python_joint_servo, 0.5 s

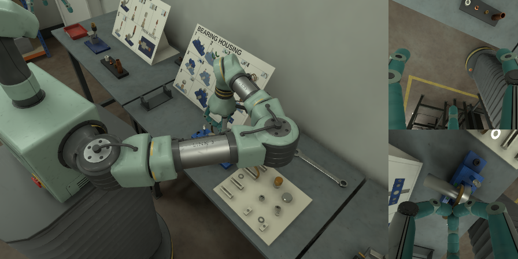R joints 98 51 -96 112 -117 108 38, 447 -249 110, -5 1 -100, -98 20 6, 2, tips 0 -11 132, 7 4 131, -7 4 131. L joints 156 70 -133 80 -134 148 -104, 379 555 324, 0 0 -100, 65 -76 0, 142, tips 0 82 147, 71 -41 147, -71 -41 147. Torso joints 352. Base. Camera -93 -565 792, 52 41 -75, 62 -78 0
right.servo_j([1.718, 0.884, -1.683, 1.948, -2.035, 1.883, 0.655])
right.gripper.move(0.002)
right.move_thumb(0.000, -0.011, 0.132)
right.move_index(0.007, 0.004, 0.131)
right.move_middle(-0.007, 0.004, 0.131)
left.servo_j([2.716, 1.214, -2.322, 1.401, -2.344, 2.591, -1.819])
left.gripper.move(0.142)
left.move_thumb(0.000, 0.082, 0.147)
left.move_index(0.071, -0.041, 0.147)
left.move_middle(-0.071, -0.041, 0.147)
torso.move(0.352)
base.move(0.000, 0.000, 0.000)

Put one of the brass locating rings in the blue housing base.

right.servo_j([1.707, 0.895, -1.684, 2.006, -2.066, 1.866, 0.696])
right.gripper.move(0.000)
right.move_thumb(0.000, -0.004, 0.128)
right.move_index(0.005, -0.002, 0.128)
right.move_middle(-0.004, 0.000, 0.128)
